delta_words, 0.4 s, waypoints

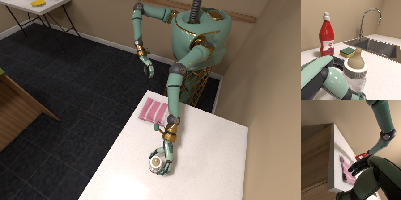R -14 637 645, -2 90 -44, 54 -36 -76, 50, tips 13 8 104, 18 71 105, 3 71 105. L 18 630 109, -69 61 -39, -49 0 87, 56, tips 13 -7 104, 18 -74 105, 4 -77 105. Camera 714, 0 82 57, 100 0 0

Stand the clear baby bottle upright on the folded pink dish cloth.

R tipaway 0 open 1t500500500i500500500m500501500 L right 0 close 13t500494500i500507500m500508500
